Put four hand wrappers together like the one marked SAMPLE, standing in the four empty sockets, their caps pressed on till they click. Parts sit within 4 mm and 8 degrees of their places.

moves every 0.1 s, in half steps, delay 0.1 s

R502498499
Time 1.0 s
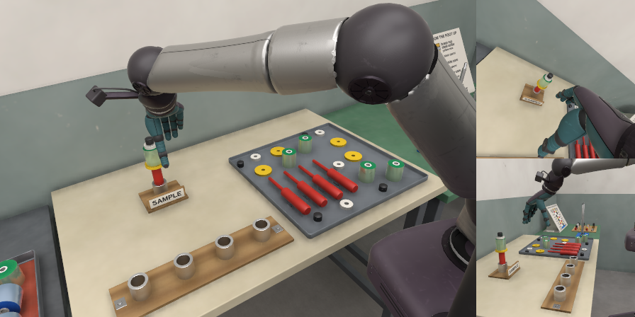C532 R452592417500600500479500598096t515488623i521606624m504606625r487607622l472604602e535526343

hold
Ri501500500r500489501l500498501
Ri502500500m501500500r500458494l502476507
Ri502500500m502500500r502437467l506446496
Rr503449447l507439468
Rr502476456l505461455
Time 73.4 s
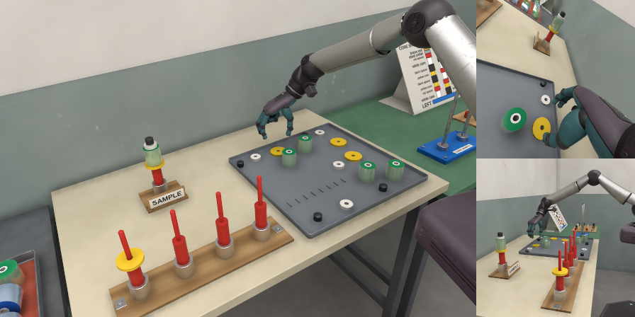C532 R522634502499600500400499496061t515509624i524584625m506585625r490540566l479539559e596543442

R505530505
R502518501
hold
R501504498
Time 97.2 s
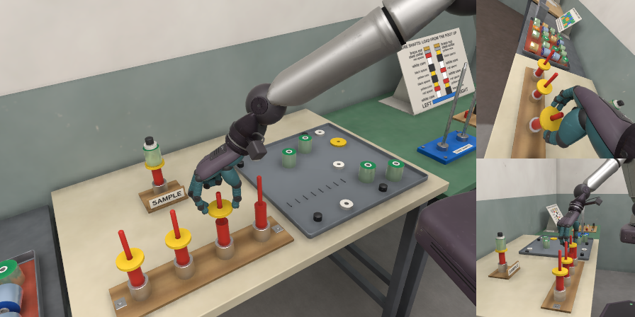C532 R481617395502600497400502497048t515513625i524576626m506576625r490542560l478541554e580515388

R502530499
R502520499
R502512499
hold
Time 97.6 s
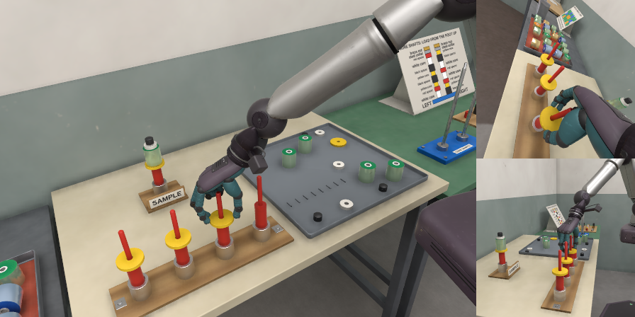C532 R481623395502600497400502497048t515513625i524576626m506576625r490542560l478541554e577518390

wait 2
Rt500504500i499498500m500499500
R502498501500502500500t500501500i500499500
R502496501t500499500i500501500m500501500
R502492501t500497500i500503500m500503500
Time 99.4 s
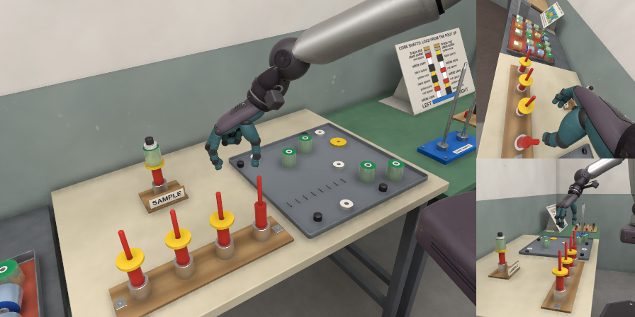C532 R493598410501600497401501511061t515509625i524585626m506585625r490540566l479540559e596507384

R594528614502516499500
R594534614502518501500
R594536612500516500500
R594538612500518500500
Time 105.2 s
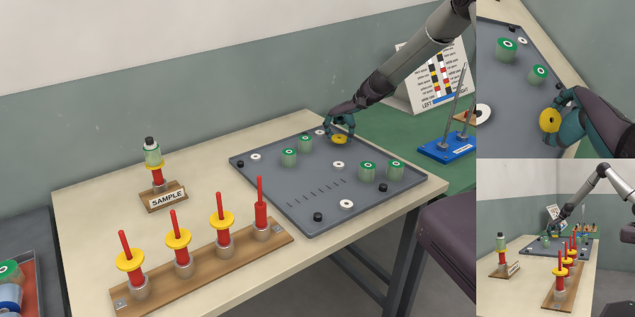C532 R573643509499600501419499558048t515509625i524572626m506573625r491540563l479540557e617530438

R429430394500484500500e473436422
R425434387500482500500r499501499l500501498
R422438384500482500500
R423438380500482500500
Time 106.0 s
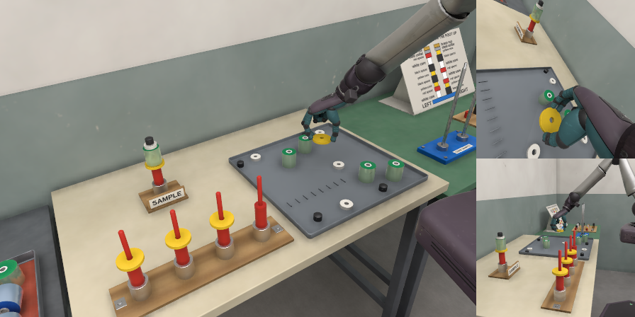C532 R549623475500600501409499542048t515509625i524572625m506573625r490541561l478541554e611512414

R421444379500482500500
R421444379500482500500
R419442377500482500500
R417440376499482502500
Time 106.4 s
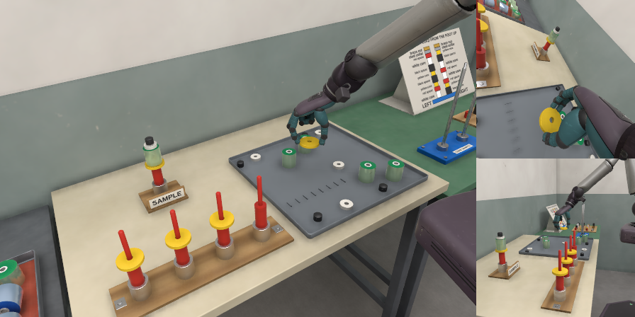C532 R537615456500600501406499533048t515509625i524572625m506573625r490541561l478541554e610507401

R416438374499482502500
R416436374499480502500
R416434372500480500500
R416434372500482500500
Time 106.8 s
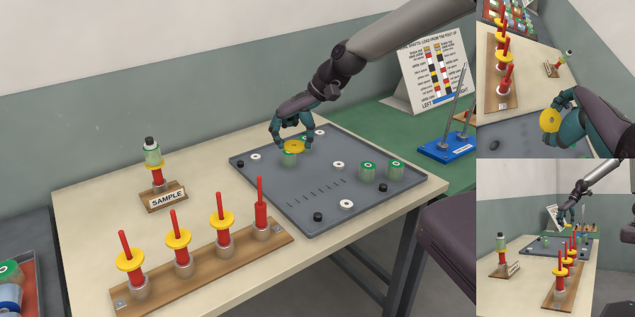C532 R524605437499600501403499524048t515509625i524572625m506573625r490541561l478541554e610504391

R418438372500482500500
R423448380500484500500
R430460390498484501500
R444484408498488501500
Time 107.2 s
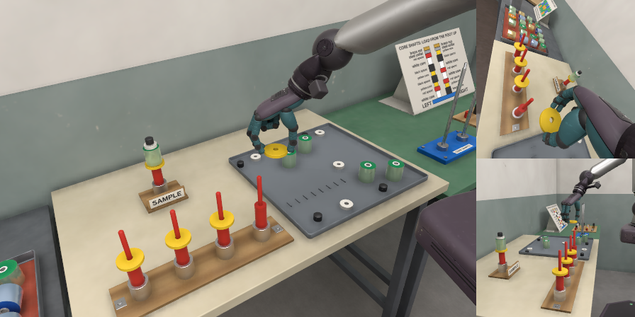C532 R511597418500600501401499514048t515509625i524572625m506573625r490541561l478541554e610503384

R459504431499490502500
R475520456
R487526478
R496522493
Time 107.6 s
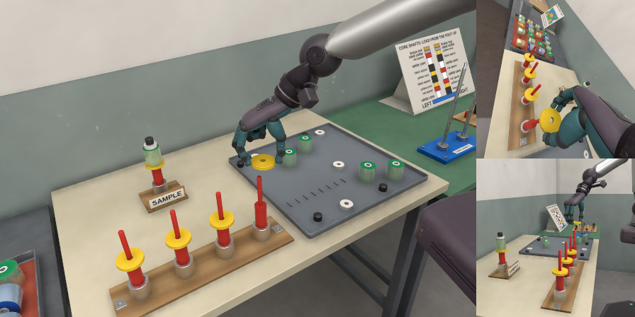C532 R504597407499600500400499509048t515509625i524572625m506573625r490541561l478541554e607504383

R501516498
R502510501
R504506501
R502504501
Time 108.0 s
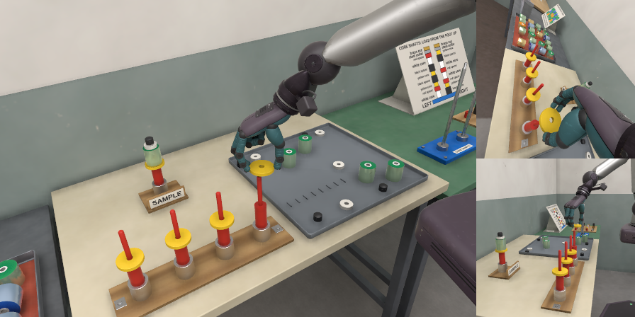C532 R504600407499600501400499509048t515509625i524572625m506573625r490541561l478541554e605504384

R502502501
hold
hold
Rt499506500i499497500r500500499
hold
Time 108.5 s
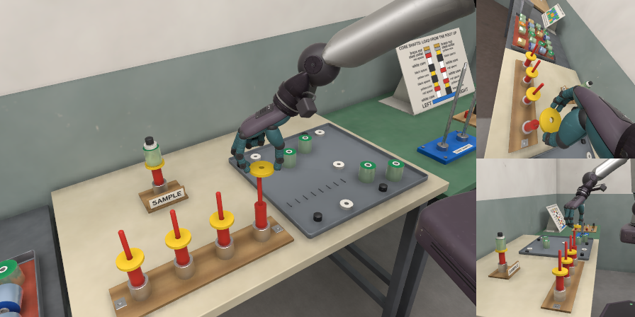C532 R504600407499600500400499509048t515509625i524572625m506573625r490541561l478541554e605504384

hold
R498506499501500496500
R494512500502500494500
R492518500502500494500
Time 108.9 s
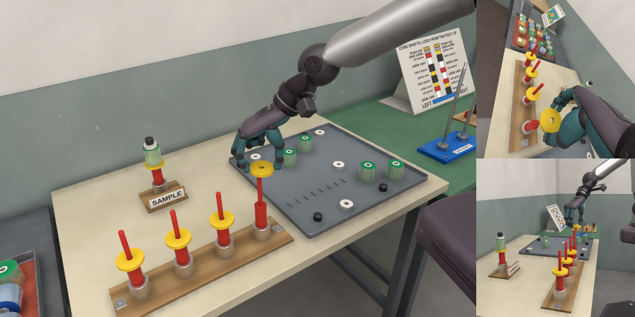C532 R503600407499600501400499509048t514509625i524572626m506573625r490541560l478541554e604504384

R493520502502500494500t502506499m500498500
R496518501
R498514501
R500510500
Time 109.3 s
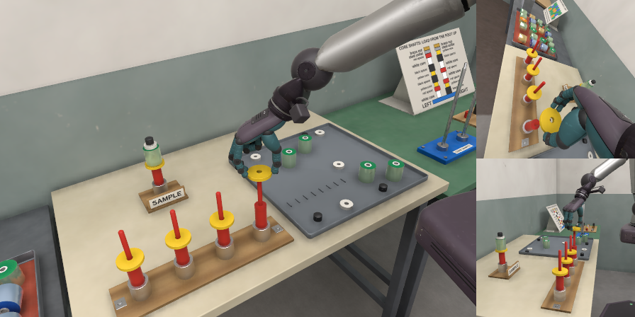C532 R502604408503600501400502509048t515509624i524572626m506573625r490541560l478541554e601505385

R502508499
R502506499
hold
hold
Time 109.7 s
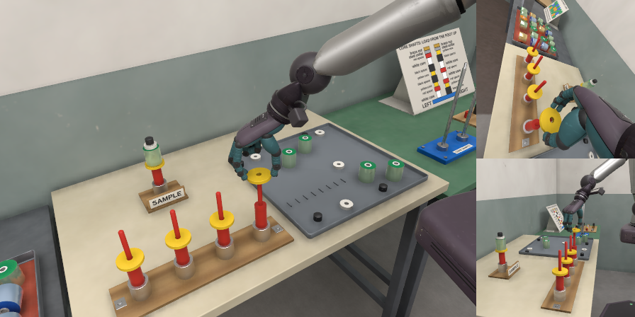C532 R502605408503600501400503509048t515509624i524572626m506573625r490541560l478541554e600506385

hold
hold
R502512499t499505500e490502497
R502528499e483506502
R502550501e473512509
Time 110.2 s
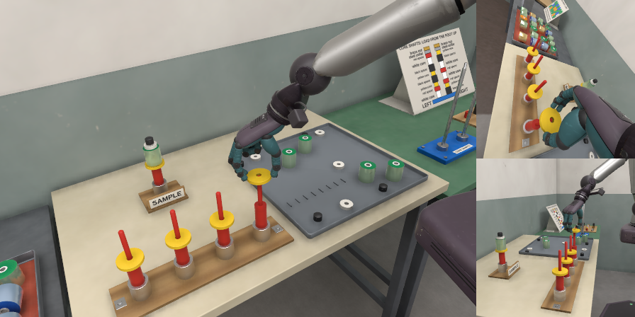C532 R502606408503600501400503509048t515509624i524572626m506573625r490541560l478541554e599506385

R502564501
R504570501
R504568499t501506500i500497499
R504556499
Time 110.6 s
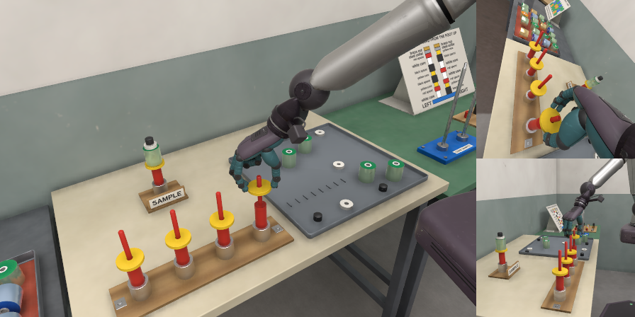C532 R502614408503600501400503509048t514509624i524572626m506573625r490541560l478541554e595508387

R502544499
R502530499
R502520501
hold
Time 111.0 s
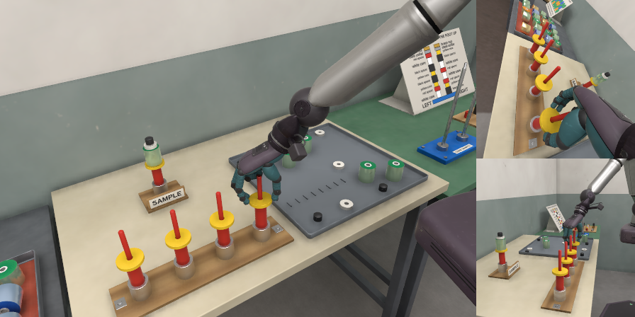C532 R502622408503600501400503509048t514509624i524572626m506573625r490541560l478541554e591510390

R501504498
hold
hold
hold
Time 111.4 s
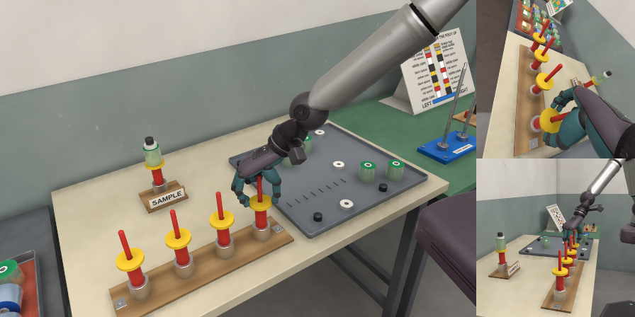C532 R502624408503600501400503509048t514509624i524572625m506573625r490541560l478541554e590511391

Rt501504500
Rt500501500i500499500m500499500
R502496499t500499500i500501500m500501500
R502494499t500497500i500504500m500504500
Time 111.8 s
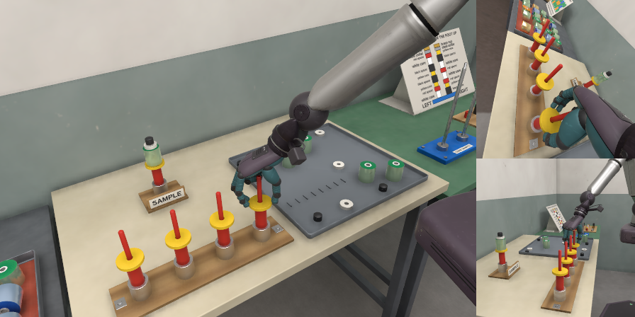C532 R502624408503600501400503509049t514508624i524572626m506573625r490541560l478541554e590511391

R502482499t500495500i500506500m500506500
R505470503500502500500t500496500i500511500m500510500r500500502l500500502
R513464528499504502500t501502500i500508500m500507500r500501503
R523466560499508502500t501505500r500500504l500500503
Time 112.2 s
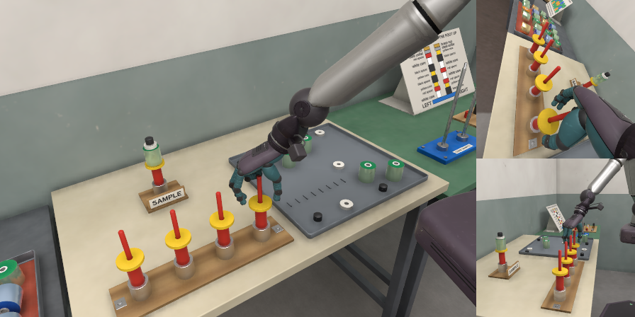C532 R502621408503600501400503509062t514504624i524581626m506581626r490541561l478541555e591510390

R539476595499512502500t501505500r500500502
R546488620499514502500t500503500r500500502
R553498634499516502500r500500502l500500501
R553504641499516502500
